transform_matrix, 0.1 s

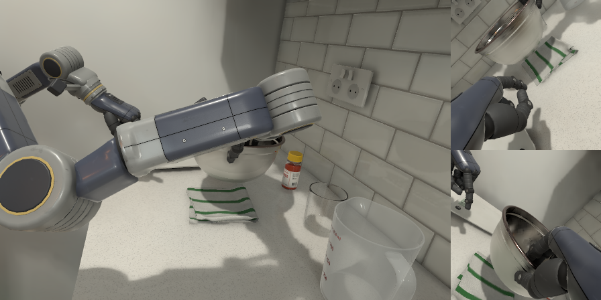R 384 -563 157, 30 24 -92, 71 59 39, 0, tips 18 40 124, 21 53 126, 5 49 124, -12 49 121, -27 52 109. L 381 -284 93, 8 -14 -99, -50 85 -16, 0, tips 33 -78 95, 29 -110 121, 5 -40 64, -10 -37 59, -22 -37 55. Camera -99 -787 371, 84 41 -36, 48 -87 11
right matrix: -0.639 0.707 0.302 0.384 0.769 0.591 0.244 -0.563 -0.006 0.388 -0.922 0.157; gripper: 0.000; thumb: 0.018 0.040 0.124; index: 0.021 0.053 0.126; middle: 0.005 0.049 0.124; ring: -0.012 0.049 0.121; little: -0.027 0.052 0.109
left matrix: -0.862 -0.500 0.084 0.381 -0.507 0.851 -0.139 -0.284 -0.002 -0.163 -0.987 0.093; gripper: 0.000; thumb: 0.033 -0.078 0.095; index: 0.029 -0.110 0.121; middle: 0.005 -0.040 0.064; ring: -0.010 -0.037 0.059; little: -0.022 -0.037 0.055

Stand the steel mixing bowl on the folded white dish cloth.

right matrix: -0.650 0.698 0.300 0.357 0.760 0.598 0.256 -0.571 0.000 0.395 -0.919 0.145; thumb: 0.018 0.076 0.103; index: 0.018 0.026 0.112; middle: 0.005 0.042 0.119; ring: -0.012 0.046 0.119; little: -0.026 0.050 0.108
left matrix: -0.862 -0.500 0.084 0.381 -0.507 0.851 -0.140 -0.284 -0.002 -0.163 -0.987 0.093; thumb: 0.032 -0.078 0.094; index: 0.029 -0.109 0.122
